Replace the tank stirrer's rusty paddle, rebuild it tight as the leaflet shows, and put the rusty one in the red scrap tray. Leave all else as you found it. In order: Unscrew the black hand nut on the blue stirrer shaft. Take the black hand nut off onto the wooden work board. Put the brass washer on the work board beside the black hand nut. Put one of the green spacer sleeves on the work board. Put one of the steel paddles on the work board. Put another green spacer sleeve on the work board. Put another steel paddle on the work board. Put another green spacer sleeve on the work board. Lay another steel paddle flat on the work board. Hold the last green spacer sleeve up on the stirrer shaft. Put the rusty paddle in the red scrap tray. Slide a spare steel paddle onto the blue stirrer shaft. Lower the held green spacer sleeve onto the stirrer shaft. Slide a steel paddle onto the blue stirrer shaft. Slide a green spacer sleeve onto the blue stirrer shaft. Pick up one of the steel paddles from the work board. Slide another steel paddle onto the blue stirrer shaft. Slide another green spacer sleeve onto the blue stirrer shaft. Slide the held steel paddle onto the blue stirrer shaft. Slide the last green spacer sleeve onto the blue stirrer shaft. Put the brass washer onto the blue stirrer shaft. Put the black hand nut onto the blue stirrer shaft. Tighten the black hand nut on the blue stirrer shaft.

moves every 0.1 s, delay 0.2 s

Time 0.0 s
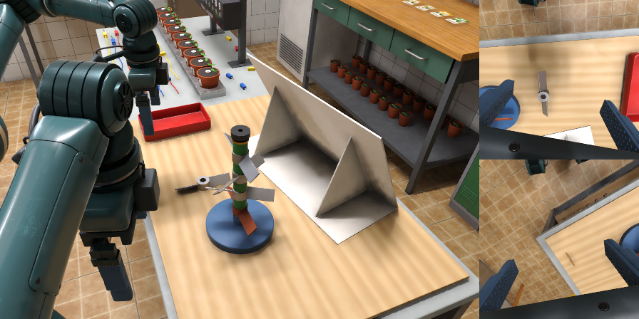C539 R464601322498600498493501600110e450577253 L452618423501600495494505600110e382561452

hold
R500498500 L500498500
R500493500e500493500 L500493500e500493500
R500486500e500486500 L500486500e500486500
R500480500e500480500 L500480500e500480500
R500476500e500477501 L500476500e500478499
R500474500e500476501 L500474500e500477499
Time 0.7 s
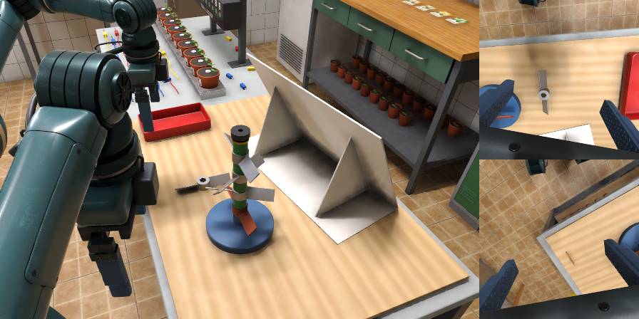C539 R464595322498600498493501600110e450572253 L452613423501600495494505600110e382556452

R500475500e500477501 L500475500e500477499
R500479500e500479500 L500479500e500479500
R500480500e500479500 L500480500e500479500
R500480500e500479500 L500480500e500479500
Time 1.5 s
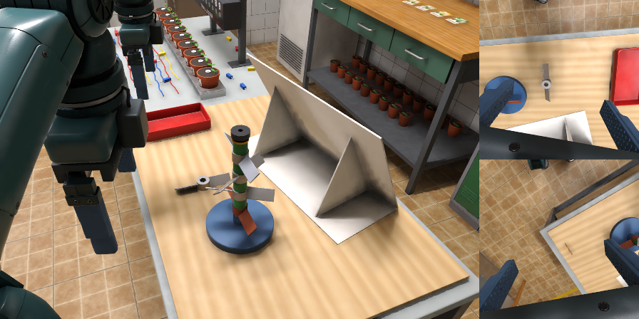C539 R464577322498600498493502600110e450553254 L452595423501600495494505600110e382538451

R500481500e500480500 L500481500e500480500
R500481500e500481500 L500481500e500480500
R500480500e500480500 L500480500e500480500
R500484500e501482499 L500483500e500482501
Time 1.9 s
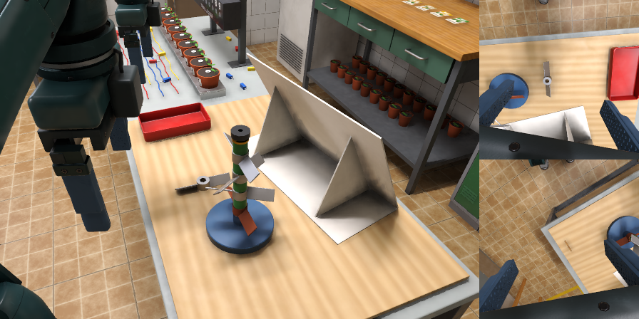C539 R464569322498600498493502600110e450545254 L452587423501600495494505600110e382529451

R500489500e501486498 L500489500e501486502
hold
hold
hold
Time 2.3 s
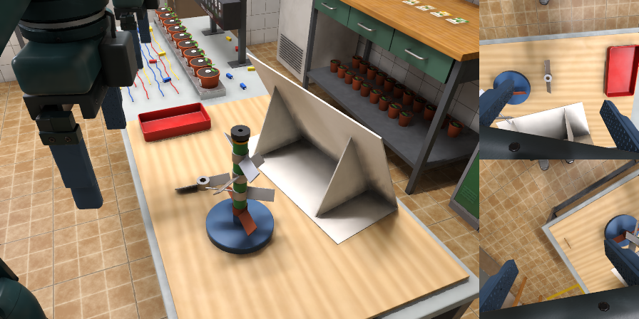C539 R464563322499600498493501600110e450539253 L452581423501600495494505600110e382524452

hold
hold
hold
L501500501500499499500
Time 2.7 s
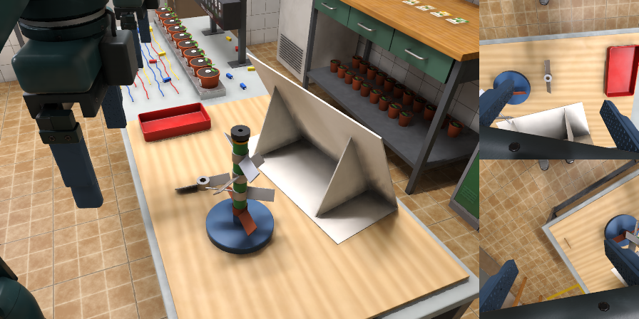C539 R464563322498600498493501600110e450540253 L452581423501600495494505600110e382524452

L503499503499498498500
L506499505498496496500
L509498507497494494500e493504503
L512498510496493491500
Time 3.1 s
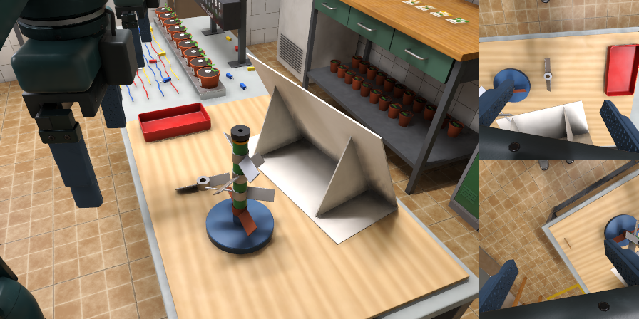C539 R464563322498600498493501600110e450540253 L454581424505600493491507599110e381525453

L515497513495491489500e488508506
L517497516494489488500
L520495518493487486500e486512507
L522495521492486484500e485516508
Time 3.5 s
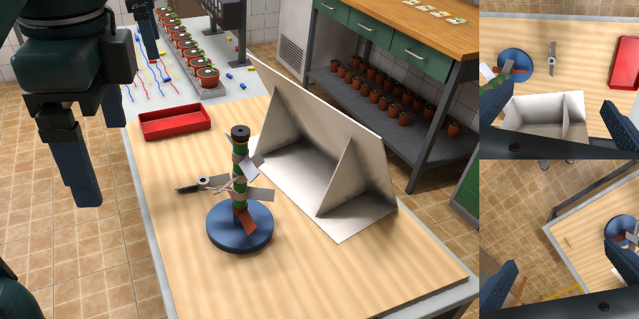C539 R464563322499600498493501600110e450539253 L461579430522597488479517596110e377528455

R500500500 L524493523491486483500e485519508
L526493526490485481500e486523509
L528492528488484480500e487526509
L529491529487483479500e489529508
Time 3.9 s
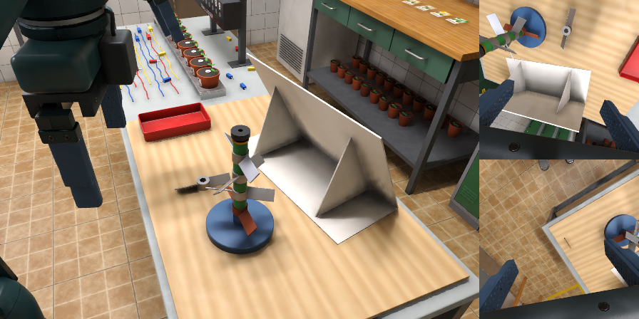C539 R464563322498600498493501600110e450540253 L470577439545587483467534588110e371536458

L530490529487484478500e493532507
L532489529487484477500
L534489530487485477500e501535506
L535489532489486476500e505534504
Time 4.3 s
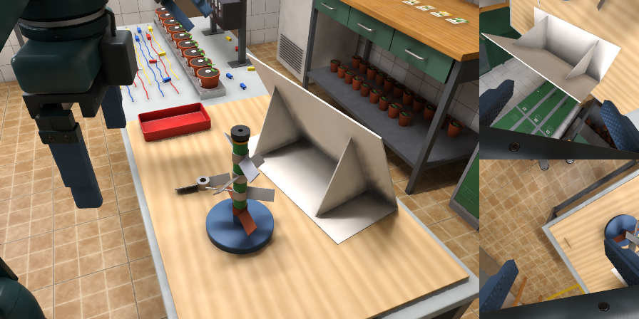C539 R464563322498600498493501600110e450540253 L483572451574565482463561570110e368550462

L536486533493488474500e509533502
L537485536499489473500e514535501
L538481539508489473500e520530499
L537479538517490474500e525526497
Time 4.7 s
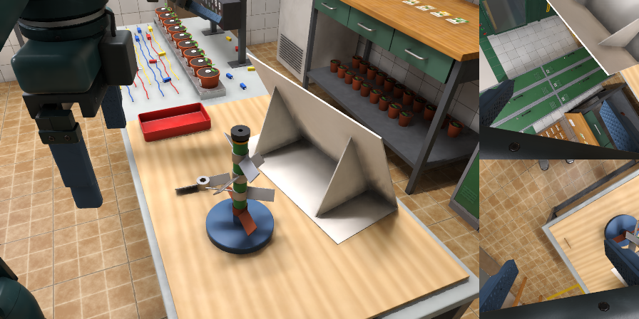C539 R464563322499600498493501600110e450539253 L498566465594532491478579557110e371564463

L533478534525491476500e526521495
L528477527532492479500e526516494
L525476517536493482500e527511494
L524476507539495485500
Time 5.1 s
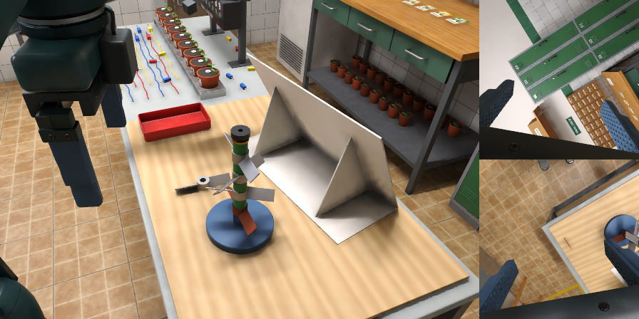C539 R464563322499600498493501600110e450539253 L513554480599494509496556582110e383573461

L525475496542496486500
L525475485543497487500
L525477473544499489500e531499489
L525479463546501490500
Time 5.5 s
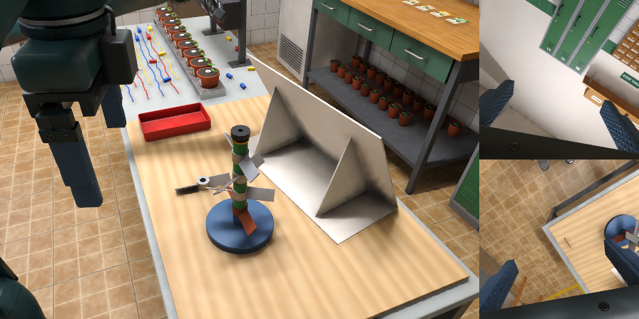C539 R464563322499600498493502600110e450540253 L522544477596473504498508600110e395576458

L524484454547503492500
L523488447548505492500
L521493445547506493500e528488486
L518499445547507495500
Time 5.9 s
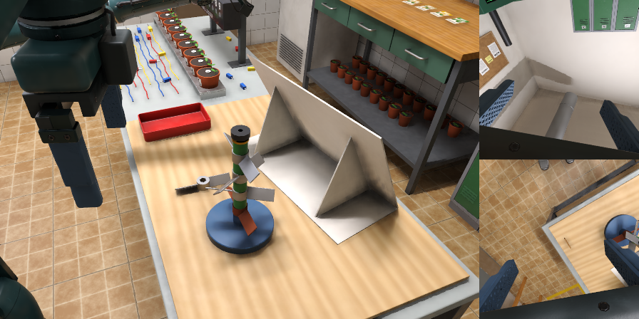C539 R464563322499600498493502600110e450540253 L532535457591466478499443582110e407571453

L516505447548508497500
L513509452547508498500
L511514459546508499500
L508516468545508500500
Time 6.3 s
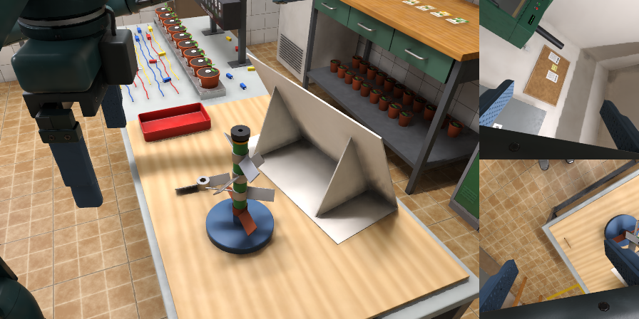C539 R464563322499600498493502600110e450540253 L538538433586486450500404527110e418564447

L505517478544508502500e517477483
L502517487542507504500
L499516496540506505500
L497511505537505505500
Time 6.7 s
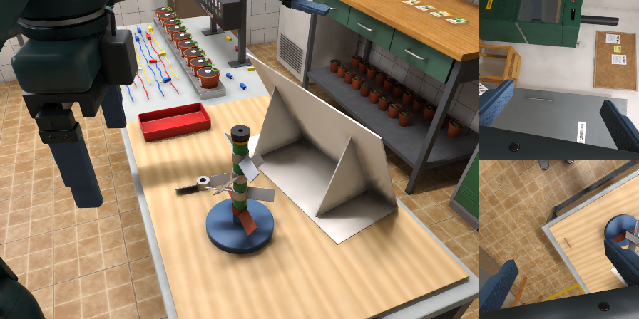C539 R464563322498600498493502600110e450540253 L541548421578528444502410457110e425554440

L494508512535503506500
L492504517532502507500
L490501521530501508500
L489497523527500508500
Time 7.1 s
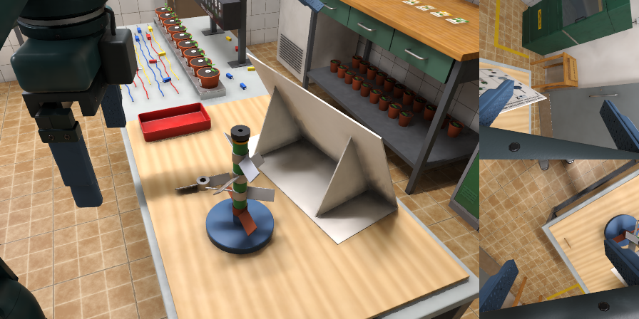C539 R464563322499600498493502600110e450540253 L538552427572559463506441419110e427543434

L488494524524499508500
L488491524521498507500
L488490522518498506500e500488494
L488490519515498505500
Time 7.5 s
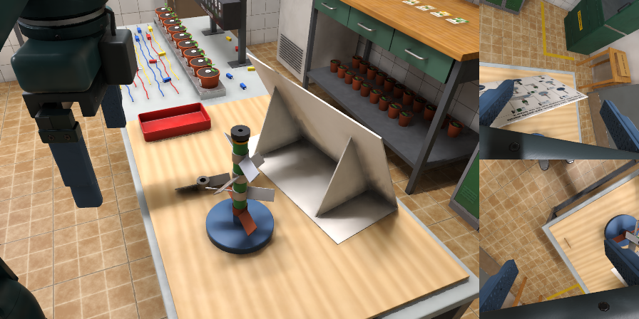C539 R464563322498600498493502600110e450540253 L533551436566574484511469405110e429535429

L489491517512497505500
L491492513509498504500
L494494509507499503500
L496496506504499502500
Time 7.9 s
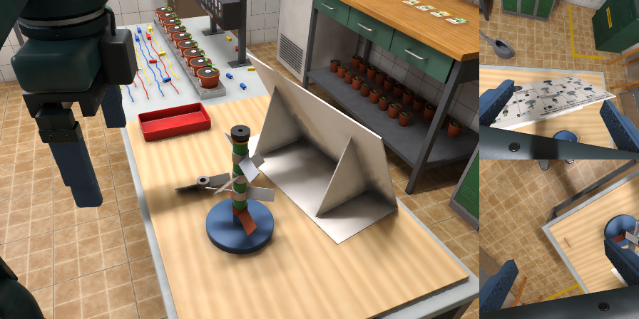C539 R464563322498600498493502600110e450540253 L528547444561579500516488402110e428531427

L498498503502499501500
hold
hold
R500505504503500502500 L500502497502503500500
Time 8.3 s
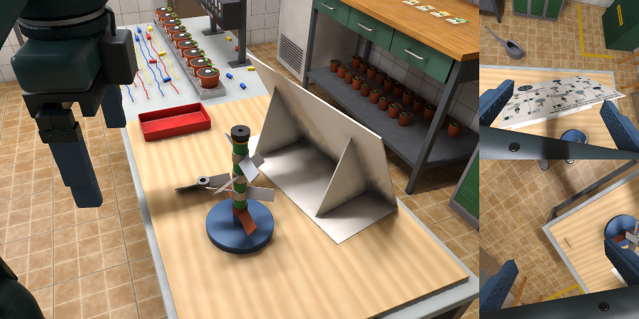C539 R464563322498600498493501600110e450540253 L527546446559580504517492402110e428530426

R500511508506500503497e500505495 L501503493504507501497
R499517512509500505500e499506491 L501504489507511502500
R499520513512500507500e499509489 L501505486509514502495
R500522515513500508500 L501506485510516502500
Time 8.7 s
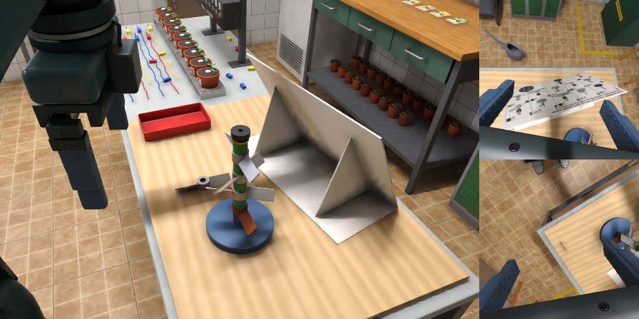C539 R464567325494600506493494600107e450541251 L527547443559581503508498400107e429531426

R502522516513501509495 L501507485509517503500
R502521516513501509500 L500507484509517503500
R502521516513502509500 L499507485509516502496
R500519516513503508500 L498506486510516502500
